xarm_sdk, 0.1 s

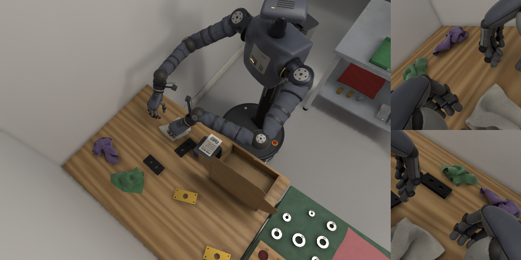R 648 -137 120, -5 20 -98, 91 41 4, 30, tips 15 25 124, 21 70 125, 4 70 126, -13 70 122, -28 72 109. L 621 -6 123, -2 -22 -98, -97 23 -3, 26, tips 16 -27 124, 21 -67 125, 4 -69 125, -12 -70 121, -27 -72 109. Base. Camera 817 621 1386, -20 -40 -89, -85 52 -5
right.set_servo_cartesian([648.0, -136.7, 120.0, 177.9, -11.6, 114.4])
right.set_gripper_position(262)
right.move_thumb(15.3, 25.3, 124.0)
right.move_index(20.8, 69.8, 125.1)
right.move_middle(3.8, 70.0, 125.8)
right.move_ring(-12.8, 70.3, 121.8)
right.move_little(-27.8, 71.7, 108.8)
left.set_servo_cartesian([621.2, -5.9, 122.7, -178.2, -12.5, -103.4])
left.set_gripper_position(231)
left.move_thumb(15.5, -27.2, 123.7)
left.move_index(20.8, -67.2, 125.2)
left.move_middle(3.9, -69.4, 124.8)
left.move_ring(-12.3, -70.1, 121.3)
left.move_little(-27.5, -72.3, 109.3)
base.move(0.0, 0.0, 0.0)

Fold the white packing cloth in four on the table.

right.set_servo_cartesian([663.8, -128.4, 102.9, 179.3, -12.5, 113.1])
right.set_gripper_position(267)
right.move_thumb(15.4, 24.9, 123.9)
right.move_index(20.8, 70.7, 125.0)
right.move_middle(3.8, 69.5, 126.0)
right.move_ring(-12.8, 70.2, 121.8)
right.move_little(-27.7, 71.5, 108.8)
left.set_servo_cartesian([634.6, -10.4, 104.5, -179.9, -13.6, -102.0])
left.set_gripper_position(268)
left.move_thumb(14.8, -24.1, 124.5)
left.move_index(20.7, -69.3, 125.6)
left.move_middle(3.9, -69.5, 125.0)
left.move_ring(-12.4, -70.1, 121.4)
left.move_little(-27.4, -72.1, 109.3)
